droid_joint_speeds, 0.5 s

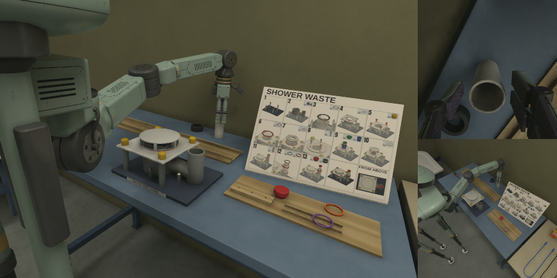R joints -24 103 87 47 83 100 36, 898 2 943, 1 0 -100, -86 -50 0, 58. Torso joints 619. Base. Camera -25 -473 1252, 81 46 -37, 52 -85 7

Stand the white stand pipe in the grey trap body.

[0.00, -0.01, 0.00, 0.01, 0.00, -0.01, 0.00, 0.85, 0.000, 0.000, 0.000, 0.000]
